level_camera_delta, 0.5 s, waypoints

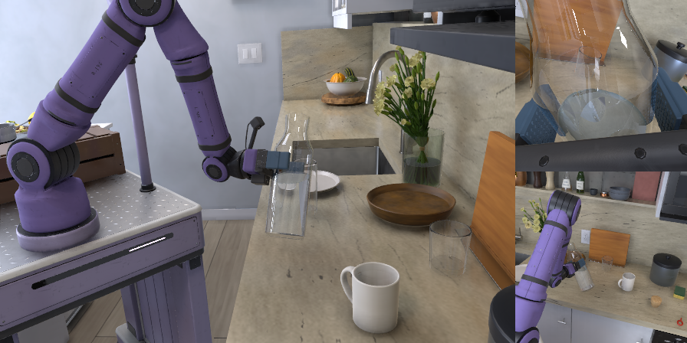R 60 312 972, 91 -4 -42, -38 -50 -78, 89. Camera 511, -2 31 95, 100 6 0

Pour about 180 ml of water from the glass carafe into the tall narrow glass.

R509512547472484515486
